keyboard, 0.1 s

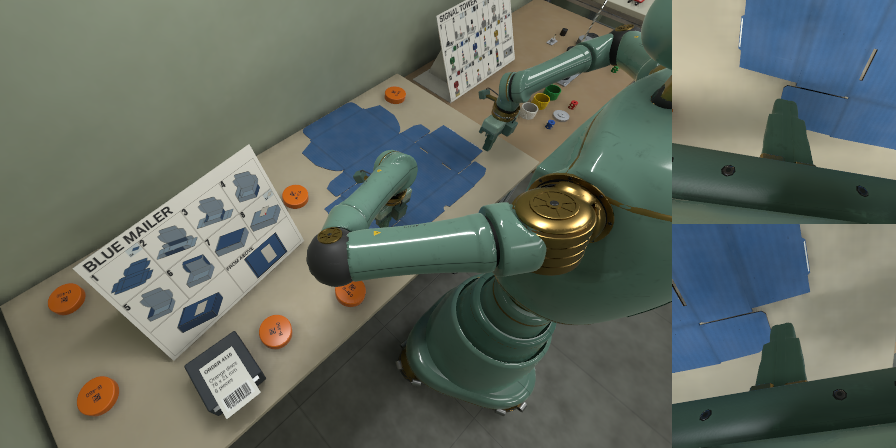R 468 807 822, 0 100 0, 75 0 66, 0. L 129 800 530, 0 100 0, 75 0 67, 0. Base. Camera 868, 0 83 55, 100 -1 0

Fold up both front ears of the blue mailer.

R> f12 s2 L> a1 f15 s6
